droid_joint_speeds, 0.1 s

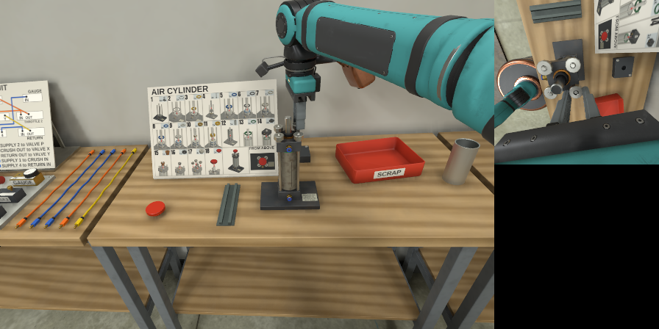R joints -11 -5 92 0 92 108, 597 105 226, 0 0 -100, 99 -12 0, 22. Base. Camera -18 317 539, 83 -10 -56, -17 -98 -9

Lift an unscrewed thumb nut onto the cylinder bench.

[-0.01, 0.04, -0.06, -0.03, 0.08, -2.08, 1.00, 0.000, 0.000, 0.00]
